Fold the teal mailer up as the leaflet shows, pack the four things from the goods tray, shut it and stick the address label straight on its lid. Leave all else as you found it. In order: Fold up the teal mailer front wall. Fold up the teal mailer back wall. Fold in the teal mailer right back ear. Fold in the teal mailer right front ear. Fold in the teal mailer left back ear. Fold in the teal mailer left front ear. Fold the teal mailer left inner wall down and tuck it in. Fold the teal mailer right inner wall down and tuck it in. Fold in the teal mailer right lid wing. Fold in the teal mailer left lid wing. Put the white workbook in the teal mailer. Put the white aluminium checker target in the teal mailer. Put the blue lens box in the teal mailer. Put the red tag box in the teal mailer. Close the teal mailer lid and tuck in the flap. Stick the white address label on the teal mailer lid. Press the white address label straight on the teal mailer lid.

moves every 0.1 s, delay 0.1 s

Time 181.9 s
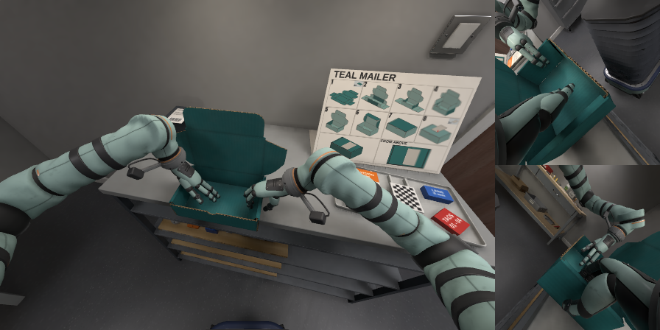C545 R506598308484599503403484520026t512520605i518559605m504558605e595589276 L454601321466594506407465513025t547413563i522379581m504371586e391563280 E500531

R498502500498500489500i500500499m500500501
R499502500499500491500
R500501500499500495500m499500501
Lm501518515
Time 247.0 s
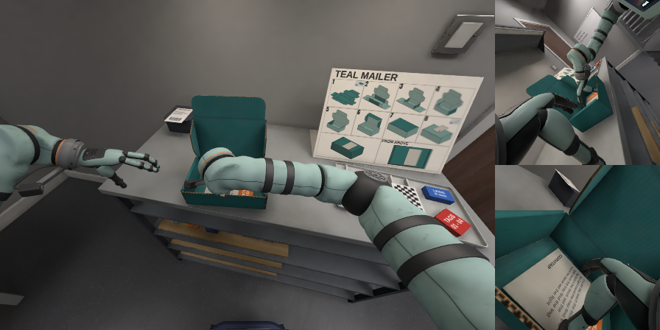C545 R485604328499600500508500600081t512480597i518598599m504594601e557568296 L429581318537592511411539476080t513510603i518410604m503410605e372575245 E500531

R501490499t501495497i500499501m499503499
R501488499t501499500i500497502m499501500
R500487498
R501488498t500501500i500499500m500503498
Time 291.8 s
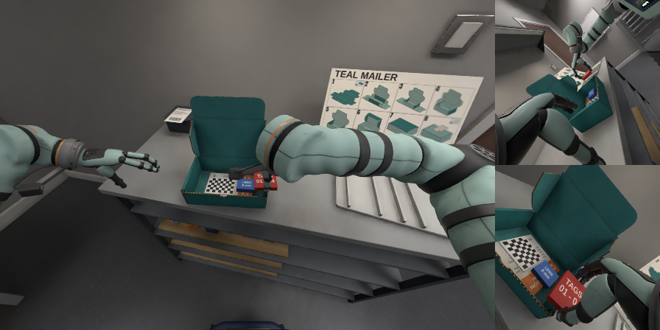C545 R509580317500600500501500600051t513506605i518570605m503570605e584550294 L429580318537592511411539476080t513510603i518410604m503410605e372575245 E500531

R463499507500503501500e460501509
R464500509501502501500
R465502511501502501500
R466504514500502501500
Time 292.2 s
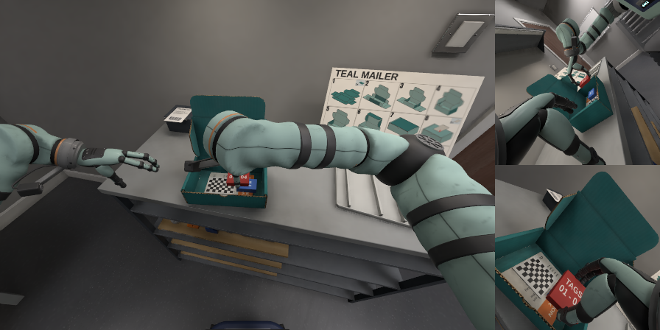C546 R492581321500600500505500600051t513506605i518570605m503570605e566548298 L429580318537592511411539476080t513510603i518410604m503410605e372575245 E500531

R472512517e468520499
R479520517501501501500
R488526511501500501500
R496528505
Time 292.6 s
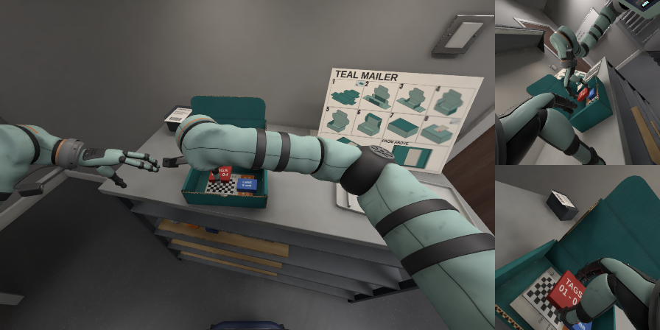C545 R480588328500600500507500600051t513506605i518570605m503570605e552554298 L429581318537592511411539476080t513510603i518410604m503410605e372575245 E500531

R501524502
R503518500
R502509499
hold
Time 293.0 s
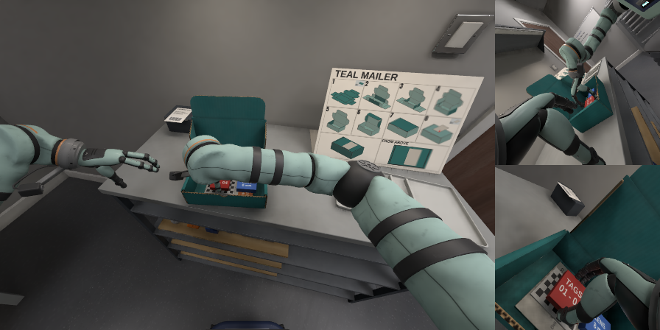C545 R479598329500600500507500600051t513506605i518570605m503570605e551562297 L429580318537592511411539476080t513510603i518410604m503410605e372575245 E500531

R501499499
hold
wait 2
R502498498
R503498498
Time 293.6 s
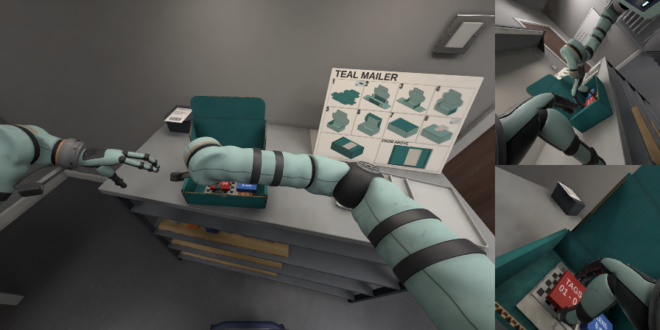C545 R479598329499600500507500600051t513506605i518570605m503570605e551563297 L429580318537592511411539476080t513510603i518410604m503410605e372575245 E500531

hold
hold
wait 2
R501500499
R501501499
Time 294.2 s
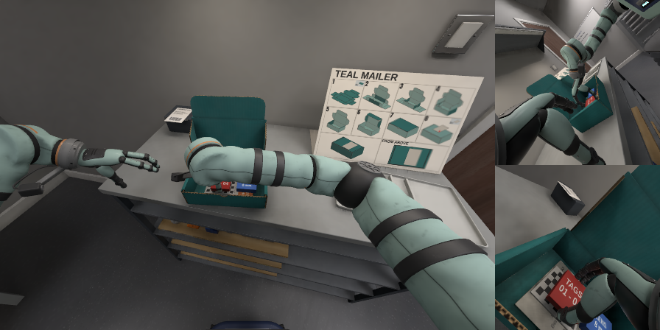C545 R480598329499600500507500600051t513506605i518570605m503570605e552563297 L429580318537592511411539476080t513510603i518410604m503410605e372575245 E500531

R501501499i498490499m501495500
R501501499
R501502499
R501502498
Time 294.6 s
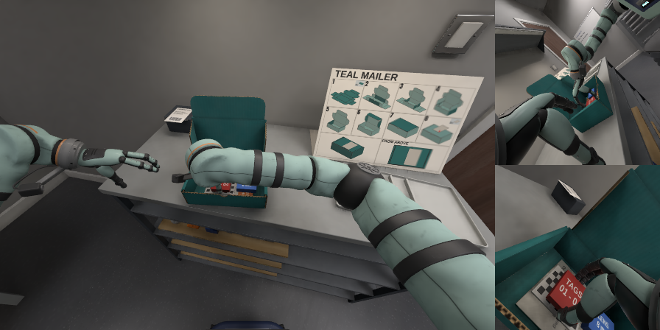C545 R480600329499600500507500600051t513506605i517570605m504570605e552564297 L429580318537592511411539476080t513510603i518410604m503410605e372575245 E500531

R501502498
R501498499
hold
hold
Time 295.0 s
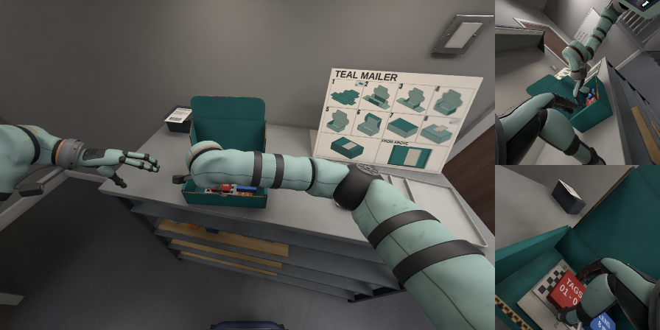C545 R480600329499600500506500600051t513506605i517570605m504570606e552564297 L429581318537592511411539476080t513510603i518410604m503410605e372575246 E500531

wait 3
Rt500508500i500495500m500497500
Rt500501500i500499500m500499500
Rt500499500i500501500m500501500
Rt500499500i500502500m500502500
Rt500498500i500502500m500503500
Rt500498500i500503500m500503500
Rt500494500i500507500m500507500
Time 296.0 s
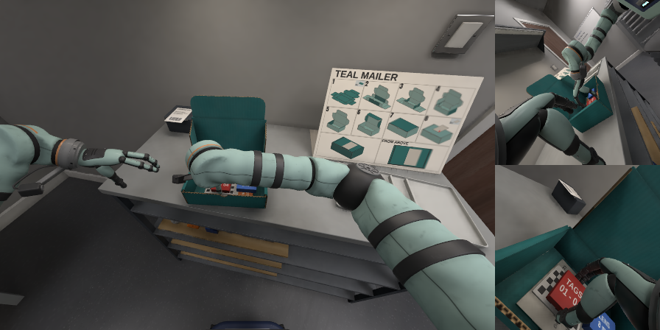C545 R480600329499600500507500600056t513504605i517572605m504573606e552564297 L429580318537592511411539476080t513510603i518410604m503410605e372575245 E500531

Rt500496500m500505500
Rt500498500i501504500
hold
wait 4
R501488499
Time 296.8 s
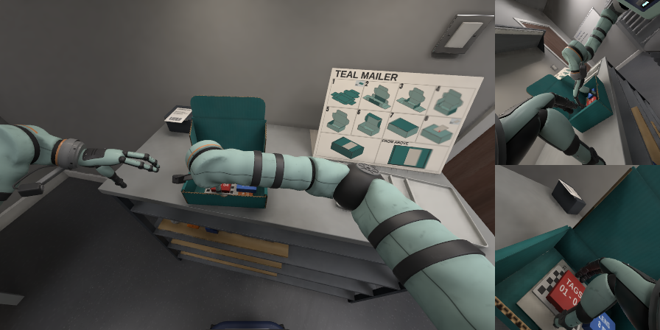C545 R480600329499600500507500600066t513500605i518579605m504578606e552564297 L429580318537592511411539476080t513510603i518410604m503410605e372575245 E500531

R501476499
R501466500
R502460500501500500500
R503458500503500500500
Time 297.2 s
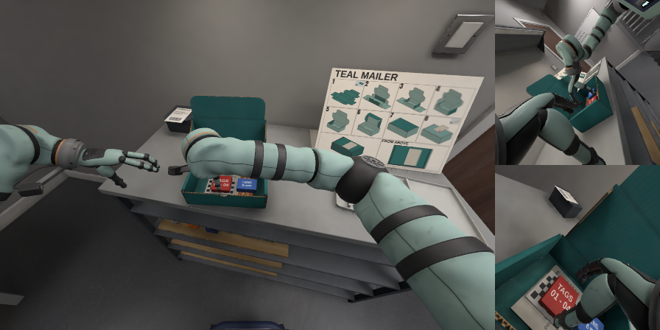C545 R480591329499600501507499600066t513500605i518579605m504578606e552558298 L429580318537592511411539476080t513510603i518410604m503410605e372575245 E500531

R505458501505500500500
R506458502505500499500
R506457502505500499500e500477500
R506457502506500500500
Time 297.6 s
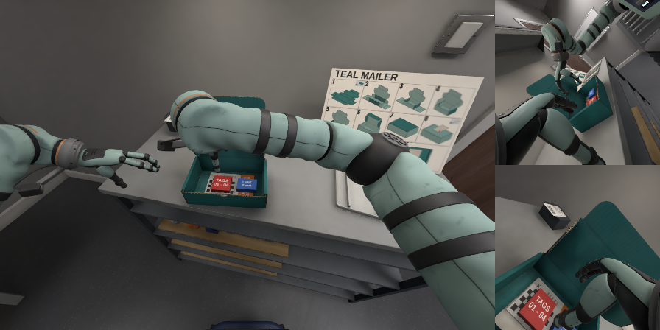C545 R481573331500600507506493600066t513500605i518579605m504578606e552546299 L429580318537592511411539476080t513510603i518410604m503410605e372575245 E500531

R506458503506500500500
R506459505506500499500
R505463505506500499500
R504476502504500500500
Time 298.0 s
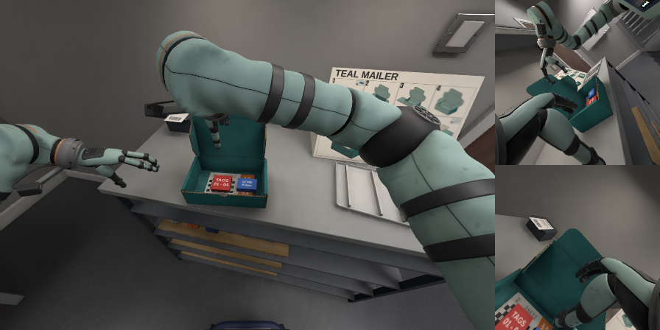C546 R483555333501599515506485599066t513500605i518579605m504578606e553535298 L429580318537592511411539476080t513510603i518410604m503410605e372575245 E500531

R502491500502500500500
hold
hold
hold
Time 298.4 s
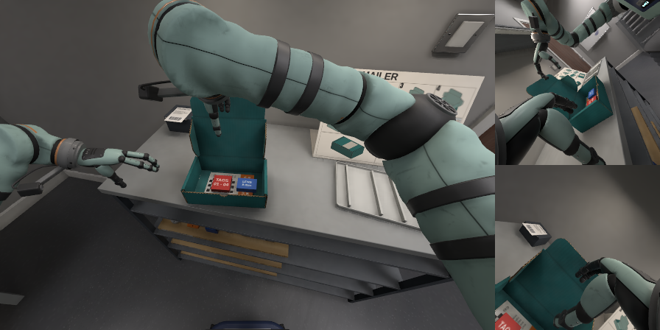C546 R484549334501598519506481598066t513500605i518579605m504578606e553531297 L429580318537592511411539476080t513510603i518410604m503410605e372575245 E500531

hold
hold
R501499498
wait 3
R504483505504500500500t500505500i500494500m500495500e498501500
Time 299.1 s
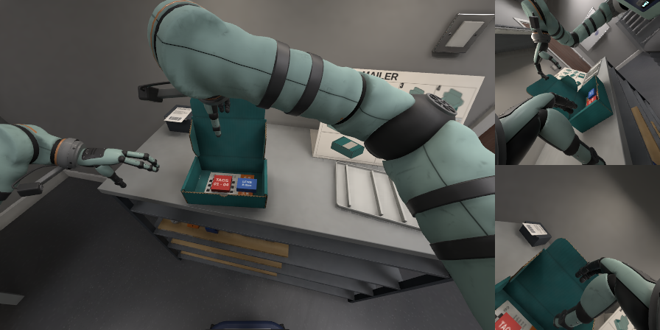C546 R484549334501598519506481598066t513500605i518579605m504578606e553531297 L429580318537592511411539476080t513510603i518410604m503410605e372575245 E500531

R506469513507500500500t500511500i500488500m500489500
R507471523507500499500t500512500i500488500m500489500
R506481529506500499500t500511500i500495500
R504498527505500500500t500503500i500495500m500495500
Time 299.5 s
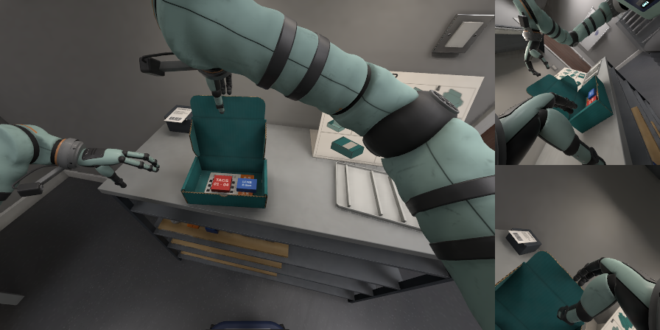C545 R486539343502596527506473596045t513510605i518567605m504568606e552530297 L429580318537592511411539476080t513510603i518410604m503410605e372575245 E500531

R503511521504500500500t500503500
R503516512t500501500i500498500m500498499
R502515504t500506499i500496499m500497499
R502509500t500500499i500499500m500499500
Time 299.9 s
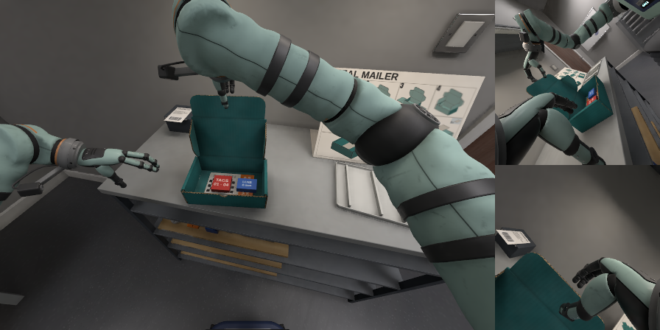C546 R487544351502595531506469595038t513514605i518564605m504564605e552535297 L429580318537592511411539476080t513510603i518410604m503410605e372575245 E500531

Rt500505500i500496500m500498500
R501499498t500499500i500501500m500501500
hold
Rt500501500i500498500m500497500
Rt500504500i500496500m500495500
hold
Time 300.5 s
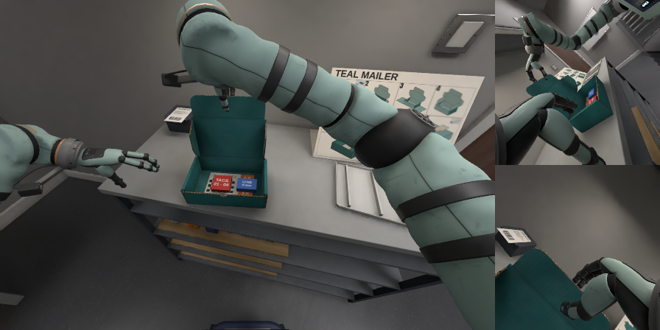C546 R487546351502595531506469595034t513516604i518562605m504563605e552537298 L429580318537592511411539476080t513510603i518410604m503410605e372575245 E500531

Rt500504500i500496500m500495500
Rt500503500i500496500m499495500
Rt500503500m499495500
Rt500503500i500496500m500495500
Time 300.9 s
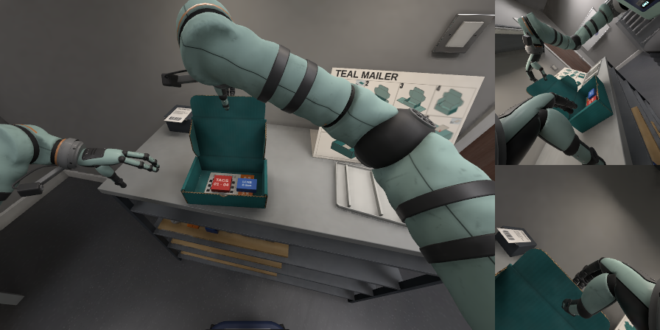C546 R487546351502595531506469595023t513521604i518557605m504556605e552537298 L429580318537592511411539476080t513510603i518410604m503410605e372575245 E500531

Rt500504500i500496500m500495500
Ri500496500m500495500
Rt500504500i500496500m500495500
Rt500504500i500496500m500495500
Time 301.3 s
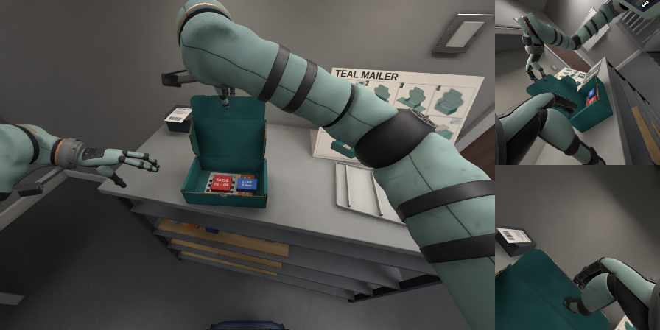C546 R487546351502595531506469595014t513525604i518552605m503550605e552537298 L429580318537592511411539476080t513510603i518410604m503410605e372575245 E500531

Rt499504500i500496500m500495500
R501498498t499504500i500496500m500495500
R501498497502500500500t500504500i500496500m500496500
R501499495503500500500t500504500i500495500
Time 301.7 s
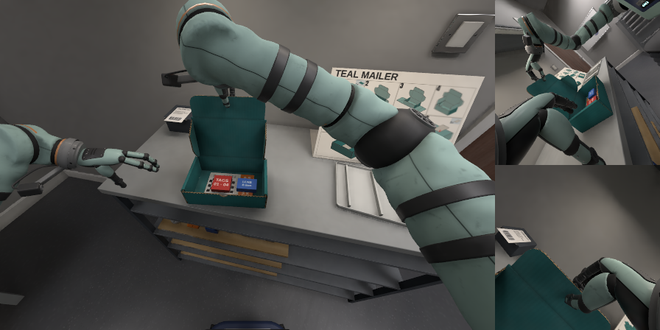C546 R487546351502595531506469595005t513529604i518548605m503545606e552537298 L429580318537592511411539476080t513510603i518410604m503410605e372575245 E500531

R501499494505500500500t500499500i500495500m500499499
R501500493506500500500t501507497i500496498m501496497
R501501492507500500500t502518493i499491495m501492496
R501501492507500499500t503527488i499486492m501490495
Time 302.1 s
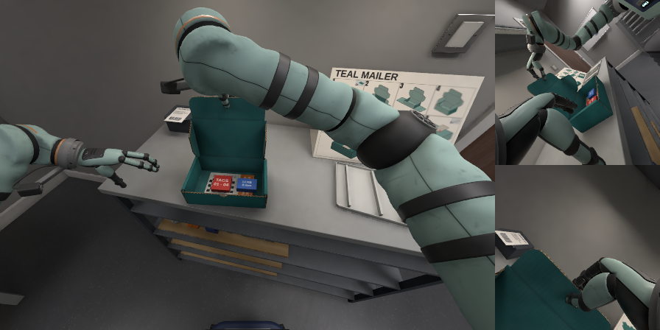C546 R487546349502593538506462592001t513530604i518544606m503543605e554538298 L429580318537592511411539476080t513510603i518410604m503410605e372575245 E500531

R501501492507500499500t503524489
R501501492507500500500i500485492m500489494
R501501493506500500500
R501502493506500499500m498488494
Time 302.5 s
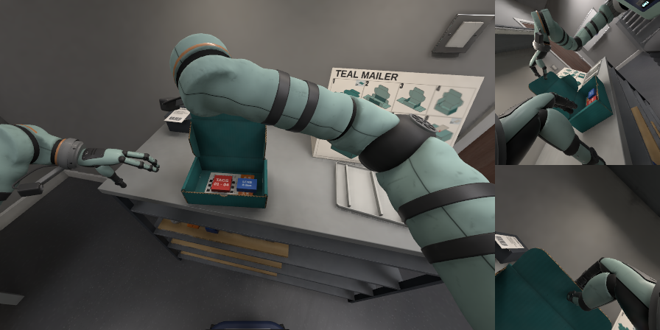C546 R487546347503588548505452588000t512534603i515544604m506544606e555539299 L429580318537592511411539476080t513510603i518410604m503410605e372575245 E500531

R501503492507500499500
R501504492507500500500
R501504493507500500500
R500505493506500499500t503521490m498487492
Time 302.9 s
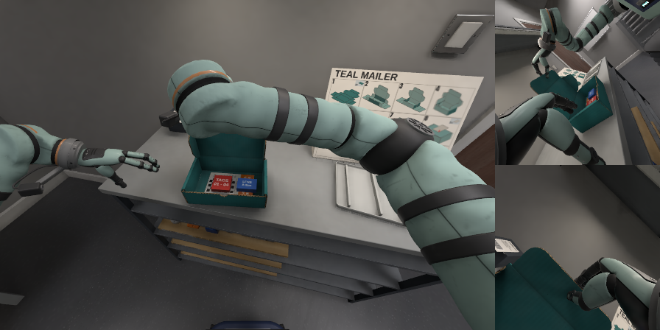C545 R486547344503582557505443582000t513534603i516544605m507544606e556541299 L429580318537592511411539476080t513510603i518410604m503410605e372575246 E500531

R500506492506500499500
R501506492507500500500
R501506493506500500500t503520490m501488493
R502507495505500499500
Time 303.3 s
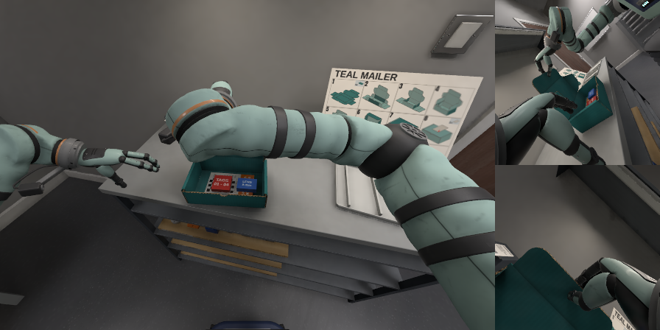C545 R486547341503576565504435575000t512535603i516545605m503544606e556544299 L429580319537592511411539476080t513510603i518410604m503410605e372575246 E500531

R502507496504501499500
R502506497503501500500t504519491
hold
R502505501500500500500
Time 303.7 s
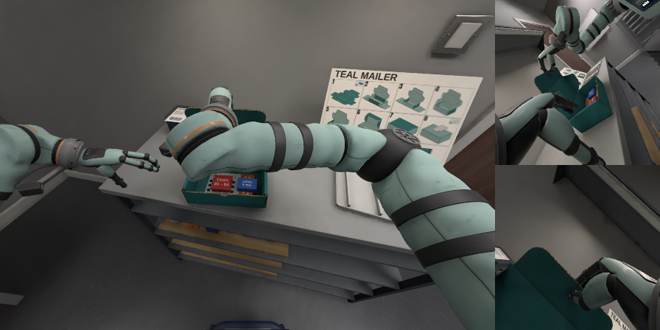C545 R486548339504571571504429571000t512536602i516545605m502545606e556546300 L429580319537592511411539476080t513510603i518410604m503410605e372575246 E500531

Rt503518492i500483492m502487493
hold
hold
R501505500500500499500m500485492
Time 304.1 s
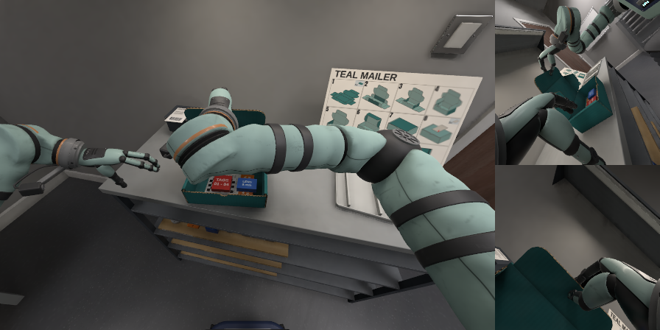C545 R486548338504570571504429570000t513536603i518545605m505545606e556546300 L429580319537592511411539476080t513510603i518410604m503410605e372575246 E500531

R500506498501501499500
R500506497502501500500
R501507496503500500500
R501508495504500499500
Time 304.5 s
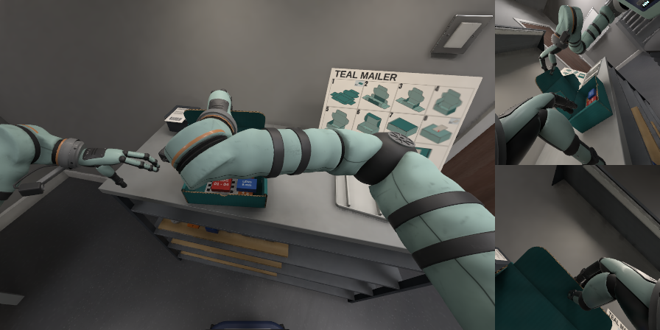C545 R486548337505568573504427568000t513536603i519545605m502545606e555548300 L429580319537592511411539476080t513510603i518410604m503410605e372575246 E500531

R501510495505501499500
R501511496505501499500t503520490i498484492m502488494
R500512497504500499500
R501512499503500500500
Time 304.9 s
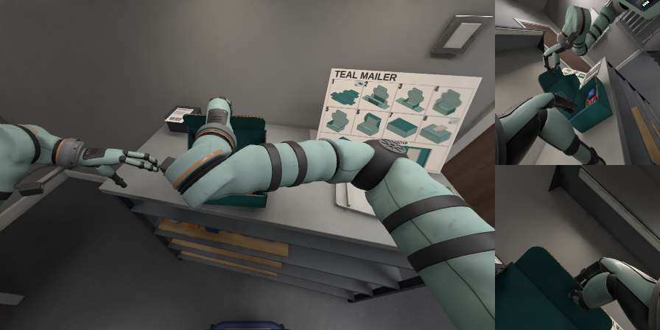C545 R486550335505562578504421562000t513536602i518545605m502545606e554552300 L429580319537592512411539476080t513510603i518410604m503410605e372575247 E500531

R502511501502500500500e501501500
hold
R502504502500500500500
hold
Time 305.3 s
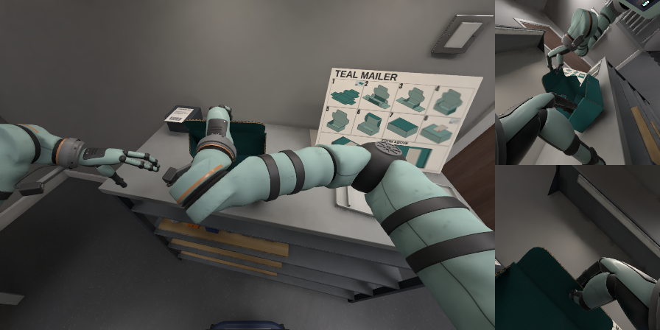C545 R485552333505558581503419558000t512537602i515546605m501546607e555552299 L429580319537592511411539476080t513510603i518410604m503410605e372575246 E500531

hold
hold
hold
Lt512493502i500496498m500498500
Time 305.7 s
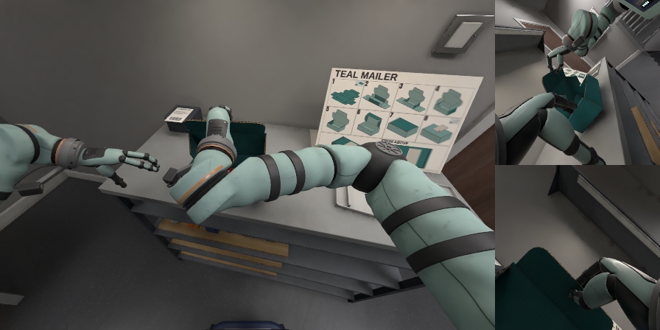C545 R485552333505558581503419558000t512537602i515546605m501546607e555552299 L429580319537592511411539476080t513510603i518410604m503410605e372575246 E500531

Lt538470498i502489495m500491498
Lt550445485i503477486m500480495
Lt535427467i504475481m500470488
Lt502430461i503481484m500475486
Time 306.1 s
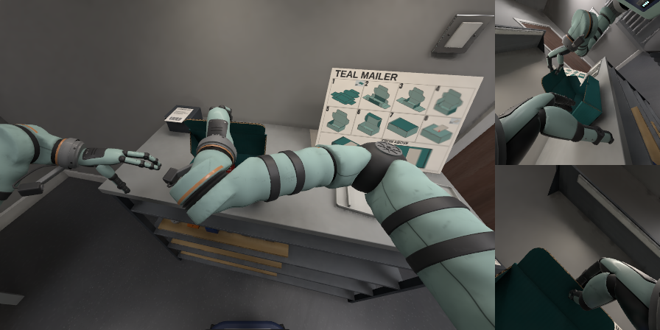C545 R485552333505558581503419558000t512536602i515546605m501545606e555552299 L429580319537592511411539476073t549485602i519399598m503401603e372575246 E500531

Lt484453472i502491491m500482486
Li501496495
Lt490491494i501497496
Lt494496498
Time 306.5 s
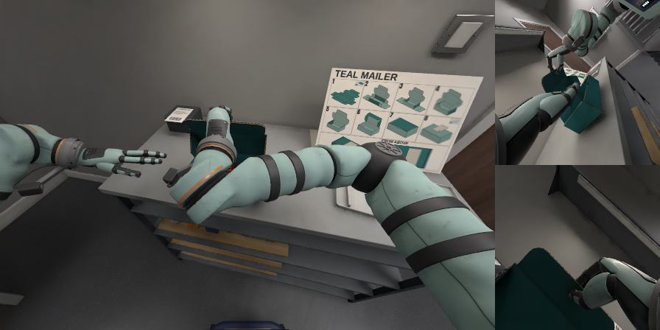C545 R485552333505558581503419558000t512536602i515546605m501545606e555553299 L429580319537592511411539476027t553417564i522382585m503373588e372575246 E500531

L503499503500502502500i500497497
L506500507499504505500
L510501510498506507500i500498497
L512502511498507508500i500498497
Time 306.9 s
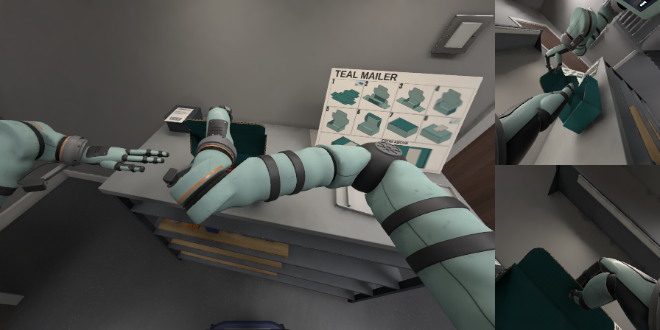C545 R486552333505558581503419558000t512536602i515546605m501545606e555553299 L430581320534593510409536478024t547413562i522380582m503372586e373574249 E500531

L513504509499507509500i500500499
L515505506499507509500
L516507502499505506500
Rm503489494 L517508500500503503500
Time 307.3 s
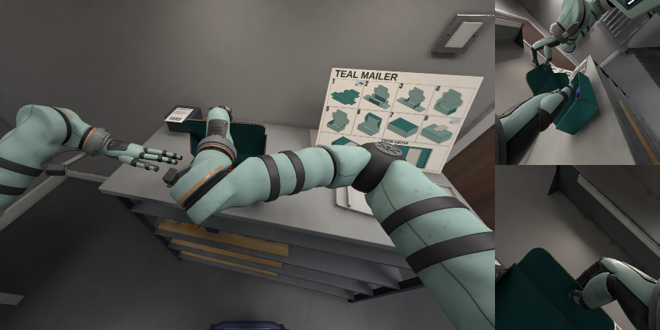C545 R485552333505558581503419558000t512536602i515546605m501545606e555553299 L435583324523597504403523488024t547413562i522380581m503372586e377570259 E500531

L515507499
L510505498
L506503498
hold
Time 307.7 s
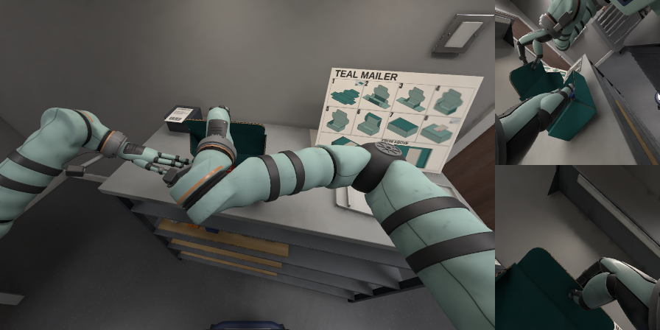C545 R485552333505558581503419558000t512536602i515546605m504545606e554553299 L441587324520598503402520491024t547413562i522380581m503372586e379572262 E500531

hold
hold
R501502501501501500500 L500500500
R501502501503500500500 L501502500
